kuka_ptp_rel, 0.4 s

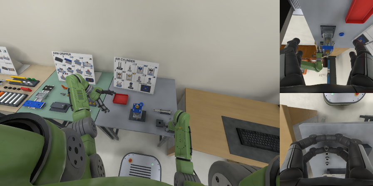R joints 0 -18 16 100 138 122 48, 370 -197 11, 0 0 -100, 0 100 0, 0, tips 18 -5 129, 18 4 129, -18 11 132, -18 -12 132. L joints 34 -12 78 33 142 165 -96, 449 280 201, 0 -64 -76, 100 0 0, 126, tips 18 74 147, 18 -74 147, -18 -74 147, -18 74 147. Torso joints 815. Base. Camera 104 12 832, 58 8 -81, 14 -99 0

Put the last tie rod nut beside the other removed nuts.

R: PTP_REL {A1 -0.03, A2 0.23, A3 -0.61, A4 -0.52, A5 0.82, A6 -1.41, A7 0.85}
L: PTP_REL {A1 0.02, A2 0.03, A3 -0.48, A4 0.35, A5 0.21, A6 -0.26, A7 0.15}
SET_torso({t1 1.9})
